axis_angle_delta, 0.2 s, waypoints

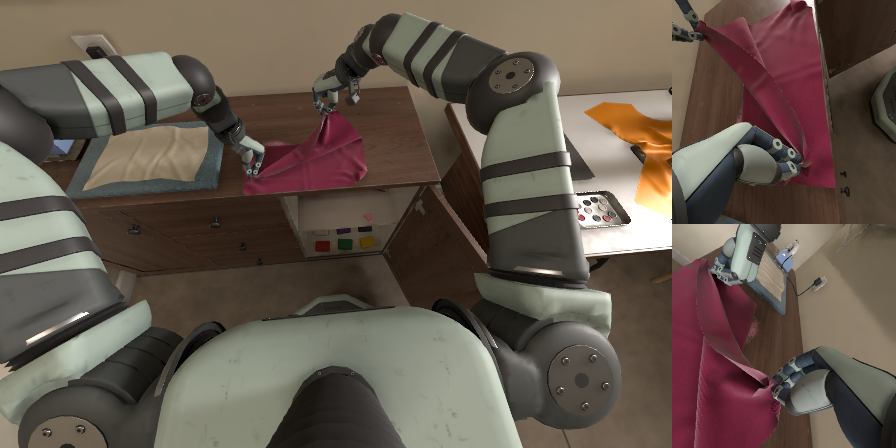R 656 -29 900, 7 0 -100, 47 88 3, 0, tips 13 38 101, 19 47 104, 4 46 103, -9 36 47. L 517 187 837, -33 33 -88, -63 62 47, 0, tips 13 -33 106, 22 -41 105, 7 -41 106, -8 -36 47. Camera 116 -5 1327, 42 -4 -91, -9 -100 0

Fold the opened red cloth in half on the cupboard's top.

right position: 0.0 0.0 0.0; thumb: 0.1 0.9 -0.4; index: -0.1 -0.5 -0.2; middle: 0.1 -0.3 -0.1; ring: 0.0 0.0 0.0
left position: -0.1 0.0 -0.7; rotation: -0.80 -0.60 -0.01 1.0; thumb: 0.1 -2.2 -1.0; index: -0.6 1.0 -0.4; middle: -0.3 1.2 -0.7; ring: 0.0 0.0 0.0
